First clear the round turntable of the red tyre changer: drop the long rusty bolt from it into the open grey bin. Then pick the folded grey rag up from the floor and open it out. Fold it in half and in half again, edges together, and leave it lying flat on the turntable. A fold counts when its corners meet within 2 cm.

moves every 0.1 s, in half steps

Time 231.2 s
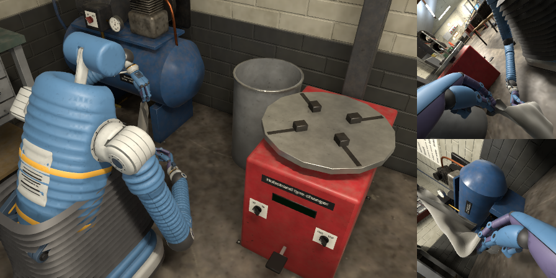C539 R420831635409473531532500595000t511535643i525541642m506546642r491536557e468816480 L413757654508599493425511565000t510461643i521453642m505450643r491464558e286751644

L491528514494466505500
L491530514495466506500
L491528511493466507500
L489528508492468506500
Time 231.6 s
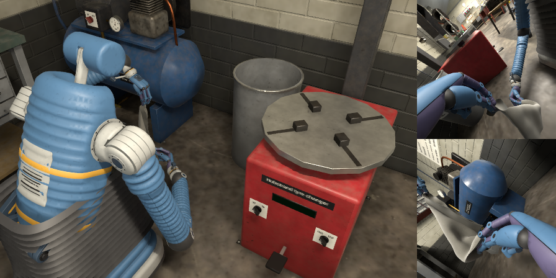C539 R420831635409473531532500595000t511535643i525541642m506546642r491536557e468816480 L411764657505599489411509545000t510462643i521453642m505450643r491464558e280752641

L489530505491468504500
L491532504488468504500
L491534504485468503500
L491534504484468502500
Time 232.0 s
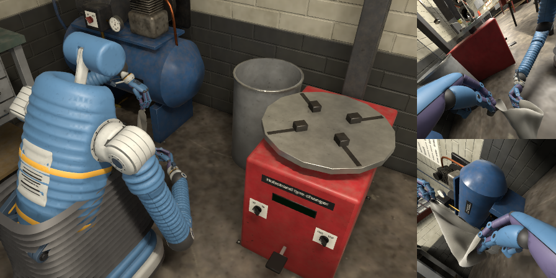C539 R420831635409473531532500595000t511535643i525541642m506546642r491536557e468816480 L409771658505598481403510522000t510462643i521453641m505451643r491464558e274753637

L489534505484468502500
L488536504484470502500
L490538503484470502500
L492536503484468502500
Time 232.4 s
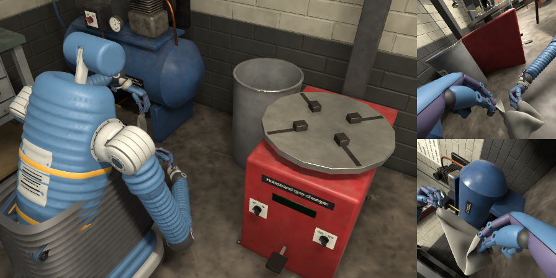C539 R420831635409473531532500595000t511535643i525541642m506546642r491536557e468816480 L407779659509595471400509499000t510462643i521453641m505451643r491464558e268755632

L494534502484468502500
L491536501484470502500
L490536503484470502500
L490536503484468502500
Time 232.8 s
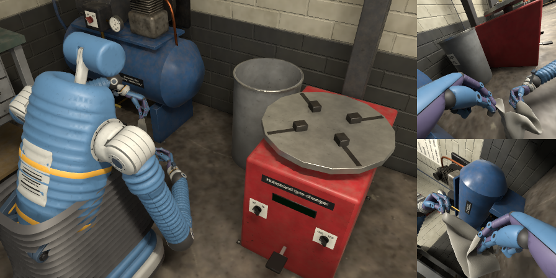C539 R420831635409473531532500595000t511535643i525541642m506546642r491536557e468816480 L405787659515591462403506476000t511462643i521453641m505451643r491464558e264757628

L491536501484468502500
L491532501487472502500
L500494500500500500500
R500496500
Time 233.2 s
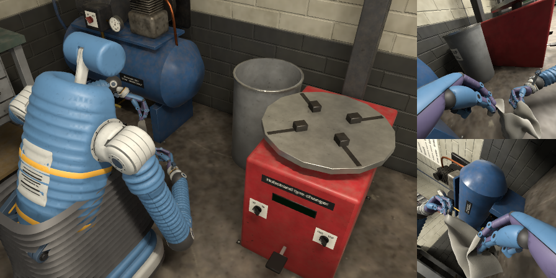C539 R420831635409473531532500595000t511535643i525541642m506546642r491536557e468816480 L405789660517590460405505470000t511462643i521453641m505451643r491464558e262757626

hold
hold
hold
hold
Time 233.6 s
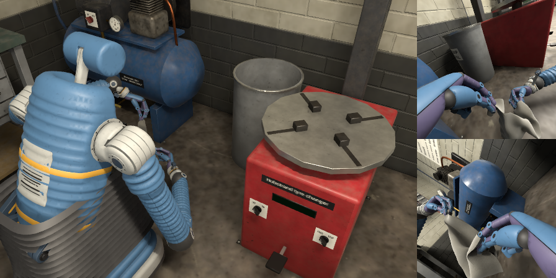C539 R420831636409473531532500595000t511535643i525541642m506546642r491536557e468816480 L405789660517590460405505470000t511462643i521453641m505451643r491464558e262757626

hold
hold
hold
R499494498
R496492498500498500500
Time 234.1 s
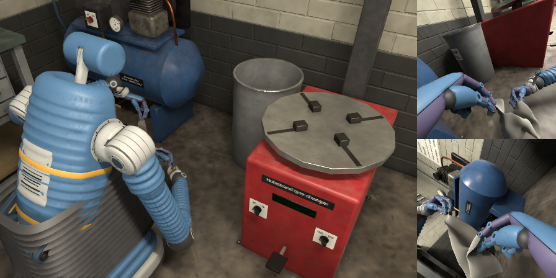C539 R420830635409473531532500595000t511535643i525541642m506546642r491536557e468816480 L405789660517590460405505470000t511462643i521453641m505451643r491464558e262757626

R492488496500494497500
R486482495500492497500e511496505
R483478493501490494500e508498504 L499496498
R477474489501486494500e512496506
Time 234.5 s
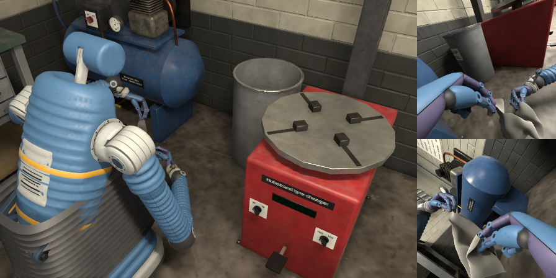C539 R417828634407475526527499596000t511535643i525541642m506546642r491536557e470815481 L405789660517590460405505470000t511462643i521453641m505451643r491464558e262757626

R476472488500482493500e520494510
R469468485500480490500e522492514
R467470482502478489500e521492515
R464470477503474488500e519492519
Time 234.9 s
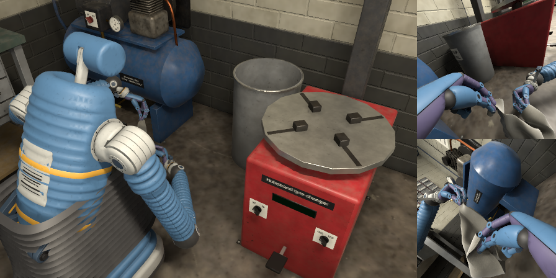C539 R411823631403481513514498599000t510536643i525541642m506546643r491536557e474814483 L405789660517590460405505470000t511462643i521453641m505451643r491464558e262757626

R461472474504470482500e515492521
R462472471506468478500e512494523
R463478465510464476500t508543489m499478487e507494527
R466486460513462471500e504494529
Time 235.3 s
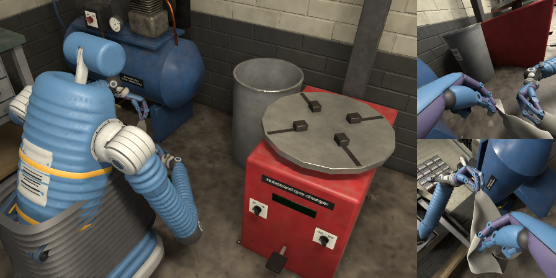C539 R402819624401496490490494599000t510536643i525541642m506546643r491536557e477813487 L405789660517590460405505470000t511462643i521453641m505451643r491464558e262757626

R473492460519460461500e503494532 L500496500
R485500462526464454500t508543489m498477486e507492530
R497508465534470448500e515492521
R511512475539482445500e527490507
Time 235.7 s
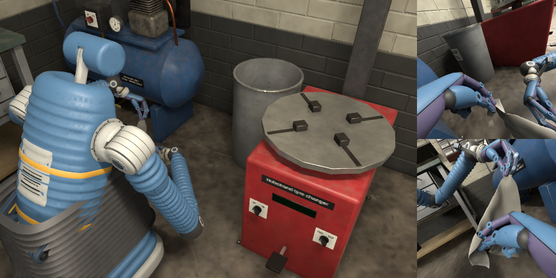C539 R398821615410530469463486592000t511537643i525541642m507547644r491536557e479811491 L405789660517590460405505470000t511462643i521453641m505451643r491464558e262757626

R523512484540492443500m497476485e534490493
R533508491539502445500e538490480 L500496497
R538504497535510450500e539488472
R538500502532516455500e539488469
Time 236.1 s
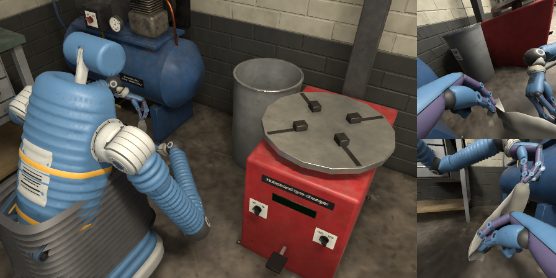C539 R405826614430569482456479588000t511537643i525541642m507547644r491536557e486809487 L405789660517590460405505471000t511462643i521453641m505451643r491464558e262757626

R538496505527520458500e539486472
R539494506523522464500e537486476
R537490507520522466500e530488480
R537488507517524468500e525490484
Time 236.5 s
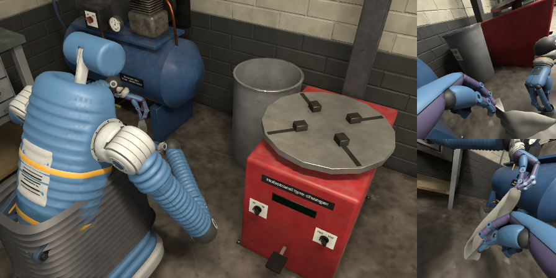C539 R415826616452587503464477590000t511537643i525541642m507547644r491536557e493806482 L405789660517590460405505470000t511462643i521453641m505451643r491464558e262757626

R536484509513524471500e519492489
R537484510510526473500e515492494
R538480512508526474500e513492501
R541476512508528474500e514492505
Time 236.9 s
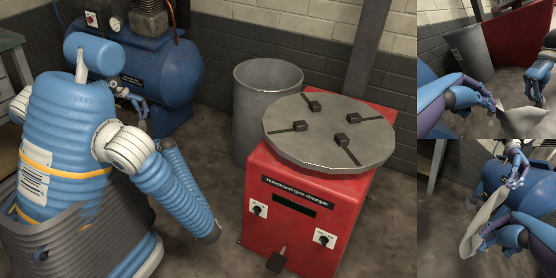C539 R424824619472594517476476594000t511537643i525541642m507547644r491536557e497804480 L405789660517590460405505471000t511462643i521453641m505451643r491464558e262757626

R542472514506530474500e515492514
R547466513504532472500e518488524
R553460516503536473500e521484536
R557450518502540472500e524478550
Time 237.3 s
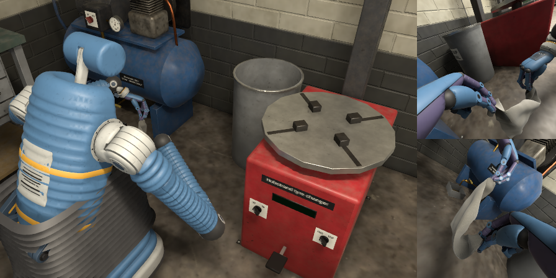C539 R435817622495597523493477597000t511537643i525541642m507547644r491536557e501802485 L405789660517590460405505470000t511462643i521453641m505451643r491464558e262757626

R556446516498540474500e522476558
R552440514498536477500e520474562
R547444510497534482500e517476561
R541444509497530485500e513478559
